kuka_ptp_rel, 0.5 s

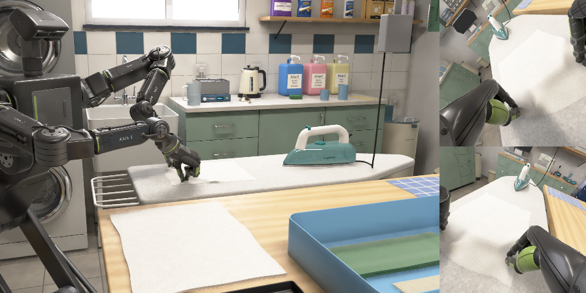R joints 76 7 -79 71 75 -54 25, 532 138 15, -20 22 -95, 74 68 0, 0, tips 15 36 125, 18 48 125, 6 44 75, -10 40 66, -21 39 60. L joints -56 138 39 133 62 -80 135, 401 260 15, -1 2 -100, -71 -70 -1, 0, tips 15 -37 125, 17 -50 125, 6 -45 63, -10 -43 56, -22 -42 51. Torso joints 377. Camera 1248 -1046 462, -44 87 -24, 89 45 1

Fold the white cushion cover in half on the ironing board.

R: PTP_REL {A1 -0.31, A2 1.10, A3 0.11, A4 1.18, A5 -0.11, A6 -0.05, A7 0.03}
R: GRIP(0.5)
R: SET_thumb({thumb_x 0.7, thumb_y 11.1, thumb_z -4.2})
R: SET_index({index_x 1.7, index_y -11.3, index_z -4.8})
R: SET_middle({middle_x 0.0, middle_y 0.0, middle_z -3.6})
R: SET_ring({ring_x -0.1, ring_y -0.4, ring_z -2.6})
R: SET_little({little_x 0.2, little_y 0.7, little_z -1.7})
L: GRIP(0.4)
